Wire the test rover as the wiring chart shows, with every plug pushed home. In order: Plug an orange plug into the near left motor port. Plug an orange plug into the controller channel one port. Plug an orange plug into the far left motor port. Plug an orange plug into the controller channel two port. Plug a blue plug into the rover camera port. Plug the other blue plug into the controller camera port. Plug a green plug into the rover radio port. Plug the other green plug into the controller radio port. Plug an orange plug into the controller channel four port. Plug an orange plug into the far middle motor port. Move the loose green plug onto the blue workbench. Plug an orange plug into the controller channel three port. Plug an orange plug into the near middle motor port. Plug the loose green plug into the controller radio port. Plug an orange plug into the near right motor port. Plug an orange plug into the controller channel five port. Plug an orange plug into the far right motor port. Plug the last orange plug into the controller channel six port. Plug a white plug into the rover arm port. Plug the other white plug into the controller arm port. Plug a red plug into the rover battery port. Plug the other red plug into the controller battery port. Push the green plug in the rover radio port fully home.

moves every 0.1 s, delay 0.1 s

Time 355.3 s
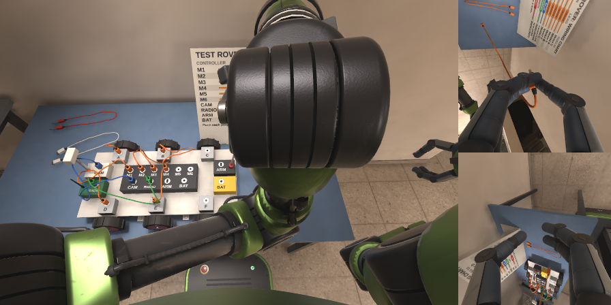C560 R636641322480589540507542410025t500478645i512520647m488520646e584651258 L526558319536573558478446581000t500508644i512502642m488486646e516612275 E499560

hold
hold
hold
hold
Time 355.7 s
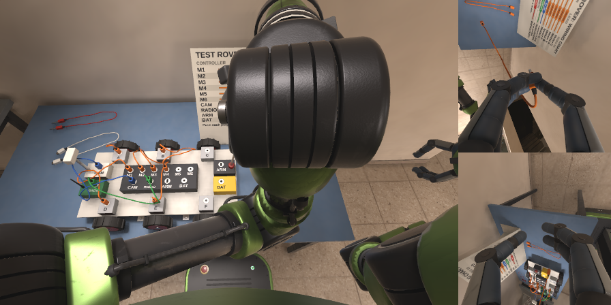C560 R636641322480589540507542410025t500478645i512520647m488520646e584651258 L526558319536573558478446581000t500508644i512502642m488486646e516612275 E499560

hold
hold
hold
hold
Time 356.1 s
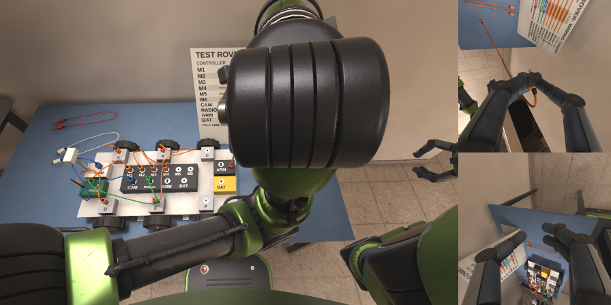C560 R636641322481589540507542410025t500478645i512520647m488520646e584651258 L526558319536573558478446581000t500508644i512502642m488486646e516612275 E499560

hold
hold
hold
hold
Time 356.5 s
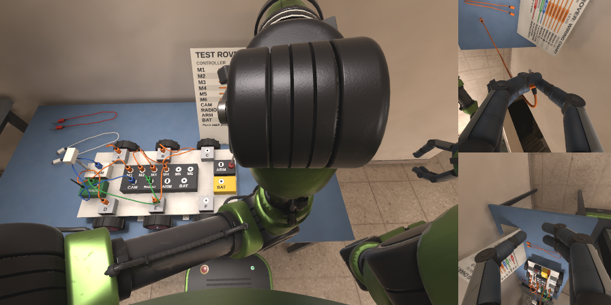C560 R636641322480589540507542410025t500478645i512520647m488520646e584651258 L526558319536573558478446581000t500508644i512502642m488486646e516612275 E499560

hold
hold
hold
hold
